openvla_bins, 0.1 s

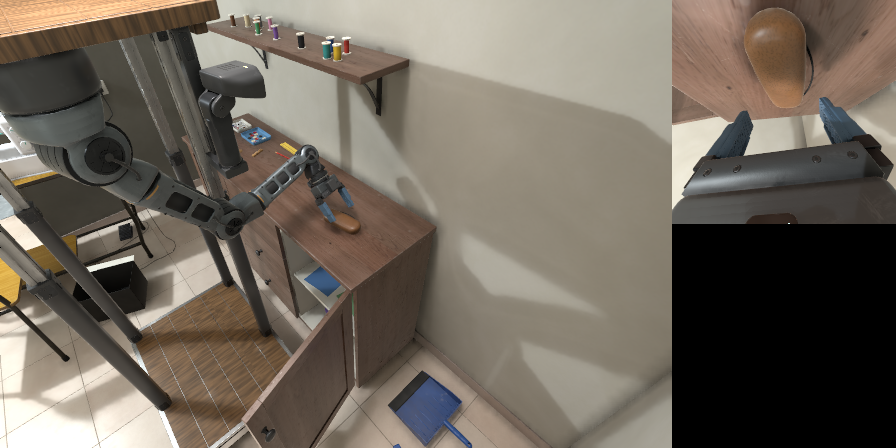R 18 -47 1205, 54 82 19, 63 -54 56, 94. Camera 1650, -5 -74 -67

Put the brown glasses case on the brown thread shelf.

130 132 134 128 128 128 255
